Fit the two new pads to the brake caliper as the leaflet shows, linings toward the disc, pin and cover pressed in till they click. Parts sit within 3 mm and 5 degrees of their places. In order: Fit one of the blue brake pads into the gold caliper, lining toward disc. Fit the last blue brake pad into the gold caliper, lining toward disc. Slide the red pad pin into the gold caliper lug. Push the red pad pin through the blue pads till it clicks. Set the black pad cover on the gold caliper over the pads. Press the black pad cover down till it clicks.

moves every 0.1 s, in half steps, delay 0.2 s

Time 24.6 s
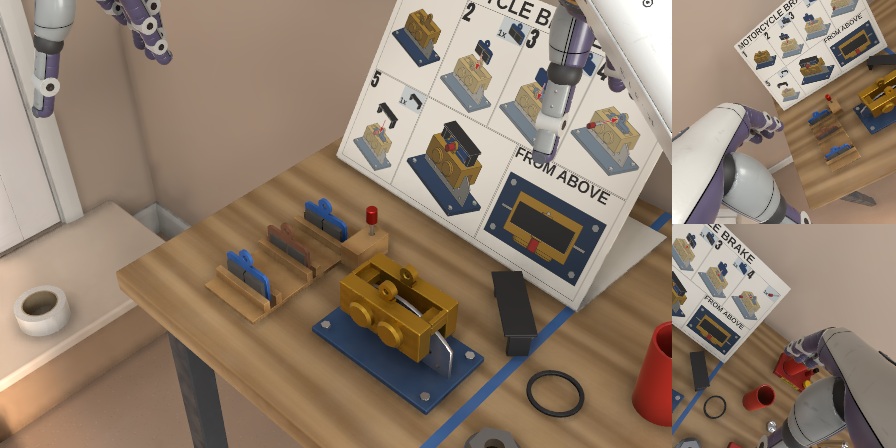C540 R544582377500600500567500574096t515488623i521606624m504606625r487607622l472604602e552569287 L448587402500600500433500426096t515512623i521394624m504394625r487393622l472396602e372592405

hold
Lm500502500
Li498500500m500519499r500511501l500502501
Li496500500m500544485r500542494l502524507
Li495500500m501554462r502563467l506554496
Lm502540457r503550448l507560468
Li498500500m502517470l505537455
Lm501504488l501510465
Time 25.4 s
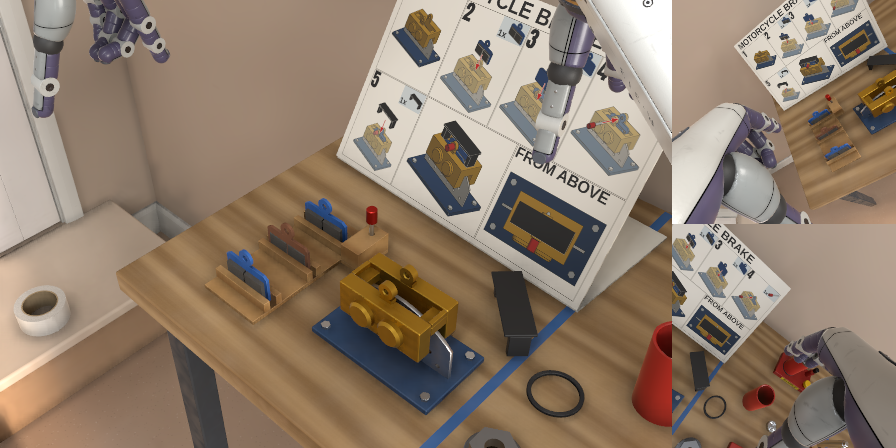C540 R544582377500600500567500574096t515488623i521606624m504606625r487607622l472604602e552569287 L448587402500600500433500426076t515512623i517395624m505448598r489451601l476439605e372592405

Lm500501494l500500486
Lt500499500i500501500m500500495r500499495l500499494
L509506511t500488501i500511501
L524516525t500485501i500513501e499496498
L538522540t500485501i500515501e496488498
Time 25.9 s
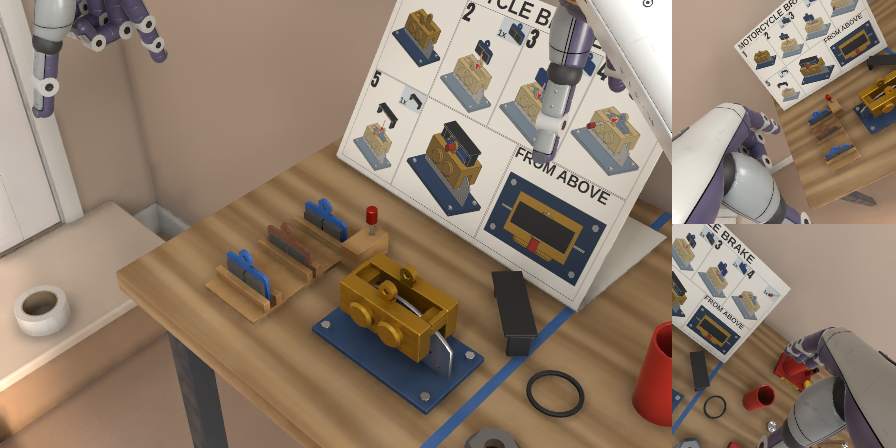C540 R544582377500600500567500574096t515488623i521606624m504606625r487607622l472604602e552569287 L448587402500600500433500426070t515511623i515396624m506457575r490460568l478461561e372592405

L548524547t500487500i500514500e500486500
L551530552t500486500i500513500
L555538555t500487500i500512500
L558544555502502499500t500489500i500511500
L557548554t500492500i500505500
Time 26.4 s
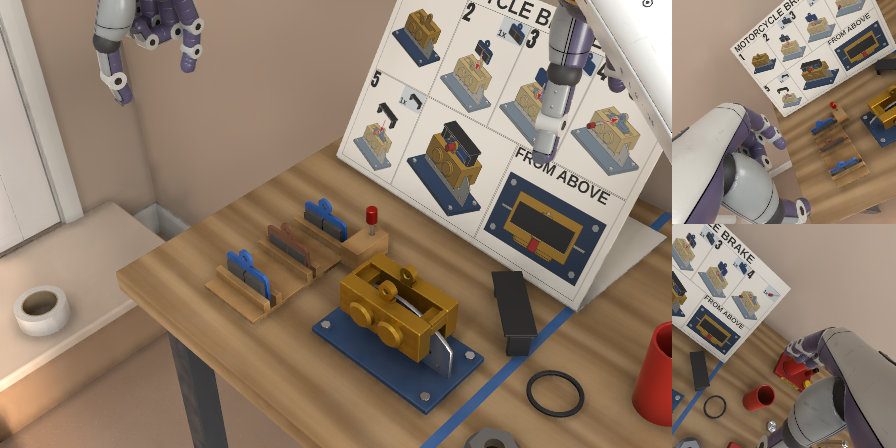C540 R544582377500600500568500574096t515488623i521606624m504606625r487607622l472604602e552569287 L458593412500600500432499426034t515487624i515420625m506456574r490460566l479461560e374591406

L556550552t500499500i500504500
L556550552i499500500
L556552552t500493498i500510498m500500499r500500499l500500499
L556558552502502499500t500499500i500501500m500500501r499500500l501500500
L552564550t500490498i501509498m500500499r500500499l500500499
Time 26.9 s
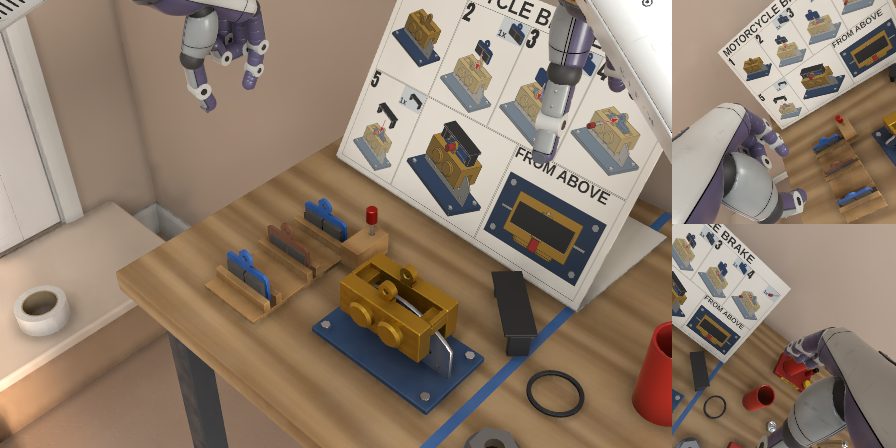C540 R544582377500600500567500574096t515488623i521606624m504606625r487607622l472604602e552569287 L472604425500600500432500427023t515480624i515428625m506457574r490460566l479461560e382596408

L549564549t500502501i500496501m500500501r500500501l500500501
L544564545
L539564541499502498500t500504501i499495501
L535564535
L531566530r500500499
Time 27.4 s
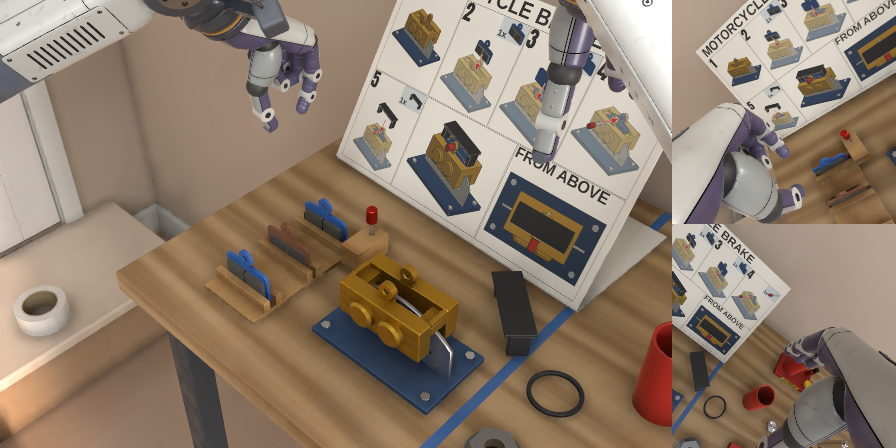C540 R544582377500600500567500574096t515488623i521606624m504606625r487607622l472604602e552569287 L484620437500600500431500428019t515477624i516430625m506457574r490460567l478461560e391603408

L525566524502500499500
L521566522
L518562520
L513558516
L510554512
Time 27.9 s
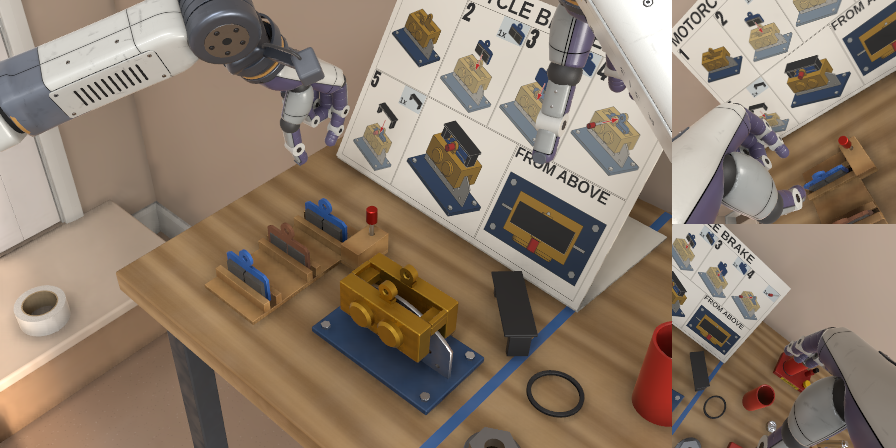C540 R544582377500600500567500574096t515488623i521606624m504606625r487607622l472604602e552569287 L491636444500600500430500428019t515477624i515429625m506457574r490460566l478461560e396609408

L507546510502502499500
L502532506
hold
L500504500
hold
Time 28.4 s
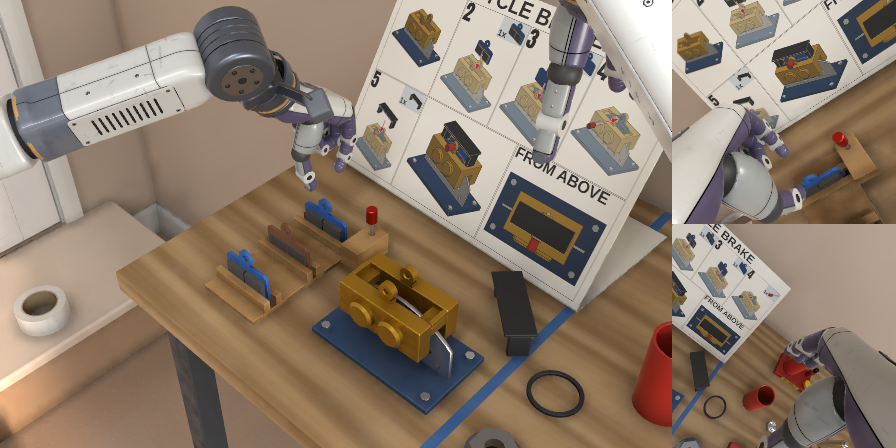C540 R544582377500600500567500574096t515488623i521606624m504606625r487607622l472604602e552569287 L493647447500600500430500429019t515477624i515429625m506457574r490460566l478461560e397614407

hold
L500508500t500495500i500505500
L499514498
L499520498502500499500t500495500i500505500
L499522498503500498500t500496499i500505499l500500499
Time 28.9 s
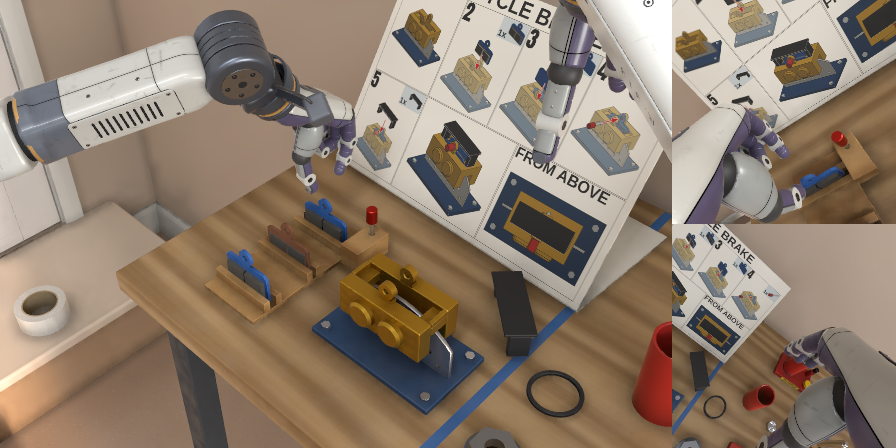C540 R544582377500600500567500574096t515488623i521606624m504606625r487607622l472604602e552569287 L493648447501600500430501429016t515475624i515431625m506457574r490460566l478461560e397615406

L497526499t501486496i502514496m500500497r500499498l501500497
L496528498502500499500t500496499i500505499m500500499r500499500l501500499
L497526499503498498500t500492498i501508498m500500498r500500498l500500498
L498522501t499507502i499492502m500500502r500500501l500500502
L500514500
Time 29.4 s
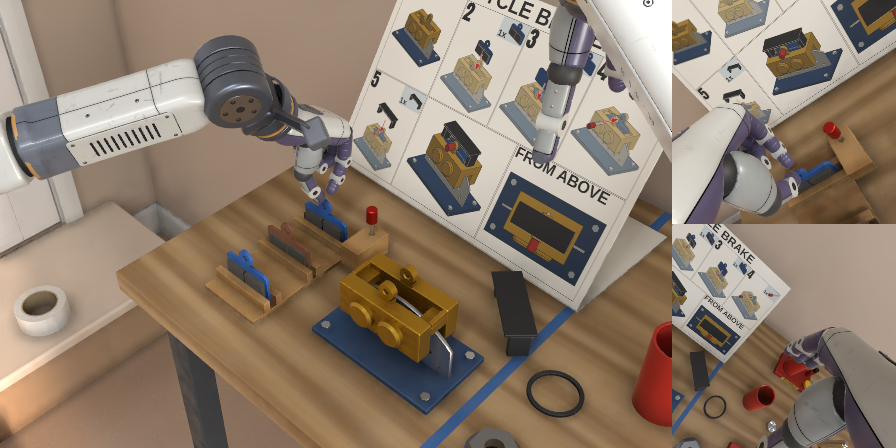C540 R544582377500600500567500574096t515488623i521606624m504606625r487607622l472604602e552569287 L492654446502600502430503429000t516464622i516442623m506457573r490459565l479461558e395618406

Lr500500502
Lt500503501
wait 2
Lt500494500i500503501
L503500501
Lt500494500i500505500
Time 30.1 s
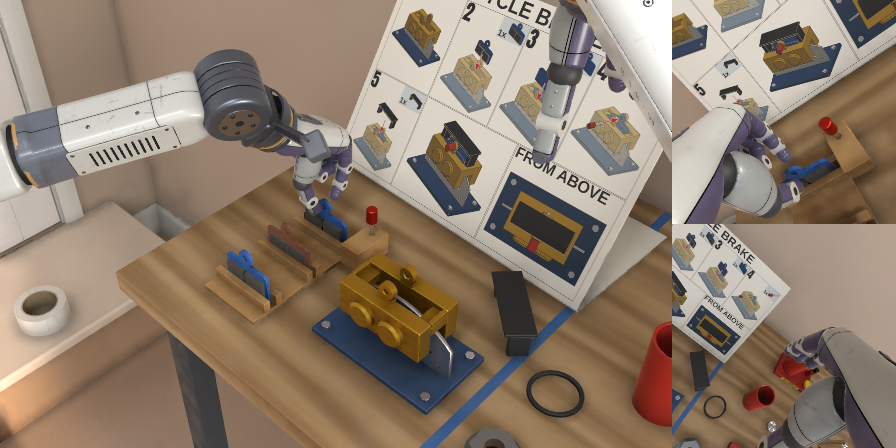C540 R544582377500600500567500574096t515488623i521606624m504606625r487607622l472604602e552569287 L492656446502600503430504428010t515471625i515436625m506457575r490460566l479461560e394619405

Lt500495500i500507500
Lt500495500i501506500
Lt500495500i501507500
Lt500495500i501506499
Lt501496499i501506498l500500499
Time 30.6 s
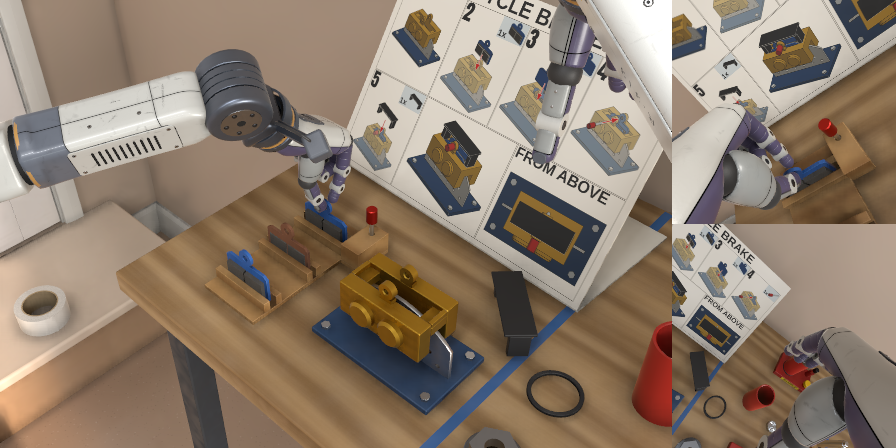C540 R544582377500600500567500574096t515488623i521606624m504606625r487607622l472604602e552569287 L493656446502600503430504428000t515462625i516443626m506457574r490460566l479461560e395619405

Lt501488495i502513495m500500497r500500498l500500498
Lt502479491i503520491r500500497l501500497
Lt502477489i504522489m500500497r500500497
Lt502478490i503523489m500500497r500500497l501499497
Li502523489m500500497r500500497
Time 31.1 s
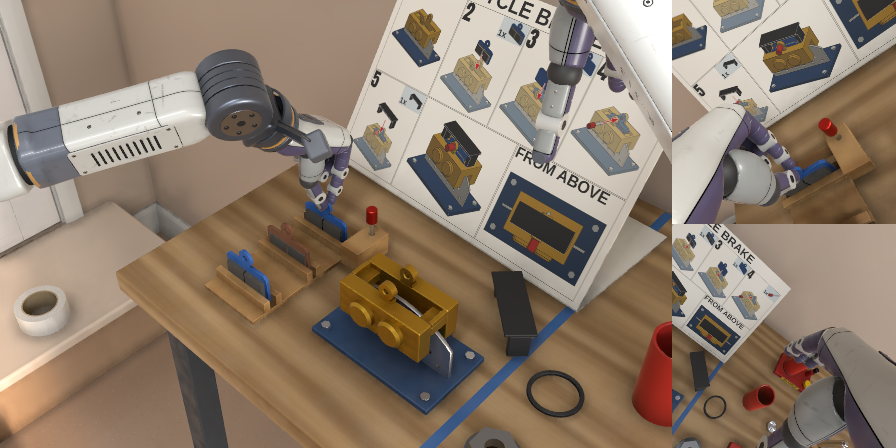C540 R544582377500600500567500574096t515488623i521606624m504606625r487607622l472604602e552569287 L493656446502600503430504428000t515460624i518446626m506457572r490460565l479461558e395619405

Lm500500497r500500497l500500498
Lt503478491m500500497r500500497l500500498
hold
Lm500500497r500499497l500499498
hold
Lm500500497l500499498
